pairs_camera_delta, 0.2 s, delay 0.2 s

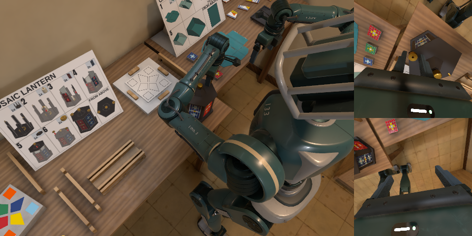R 350 -267 1123, -6 51 86, 74 -56 38, 110. L 137 -160 1140, -5 50 86, -42 77 -47, 33. Base. Camera 1039, 6 -51 -86

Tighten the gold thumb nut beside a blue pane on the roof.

L: position x=+0 y=+0 z=+1 rotation rx=+1.4 ry=-11.8 rz=-20.0 | base forward=+0 left=+0 turn_left=+0.0
